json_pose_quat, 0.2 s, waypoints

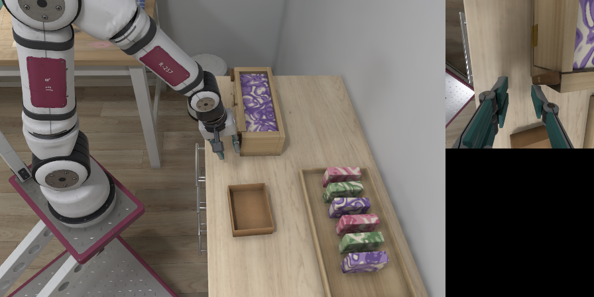R 665 -200 916, 27 -13 -95, 66 -69 28, 33. Camera 203 -562 1663, 48 39 -79, 67 -74 4
{"arm": {"position": [0.665, -0.200, 0.916], "rotation": [0.111, 0.915, 0.375, 0.103], "gripper": 0.033}}

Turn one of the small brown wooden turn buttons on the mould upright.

{"arm": {"position": [0.671, -0.195, 0.914], "rotation": [0.110, 0.914, 0.376, 0.103]}}
